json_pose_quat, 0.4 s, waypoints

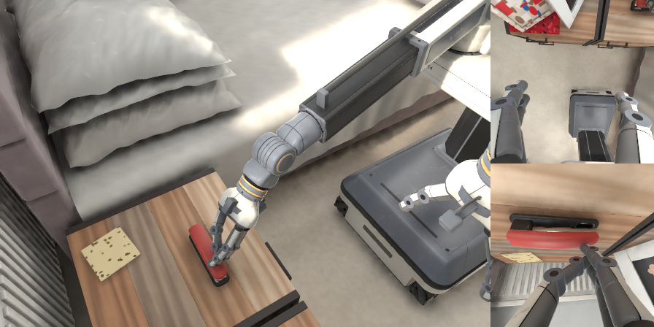R 871 -36 72, 67 13 -73, -18 98 2, 0, tips 0 22 139, 12 21 156, -12 21 157. L 625 241 318, 0 0 -100, 0 -100 0, 126, tips 0 75 145, 12 -74 147, -12 -74 147. Camera 995 318 777, -33 -57 -76, -87 50 0
{"right": {"position": [0.871, -0.036, 0.072], "rotation": [0.363, -0.081, 0.927, 0.041], "gripper": 0.000, "thumb": [0.000, 0.022, 0.139], "index": [0.012, 0.021, 0.156], "middle": [-0.012, 0.021, 0.157]}, "left": {"position": [0.625, 0.241, 0.318], "rotation": [0.000, 1.000, 0.000, -0.001], "gripper": 0.126, "thumb": [0.000, 0.075, 0.145], "index": [0.012, -0.074, 0.147], "middle": [-0.012, -0.074, 0.147]}}

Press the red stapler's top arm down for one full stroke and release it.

{"right": {"position": [0.872, -0.039, 0.093], "rotation": [0.361, -0.084, 0.928, 0.033], "thumb": [0.000, 0.032, 0.129], "index": [0.012, 0.009, 0.155], "middle": [-0.012, 0.014, 0.155]}, "left": {"position": [0.626, 0.241, 0.318]}}
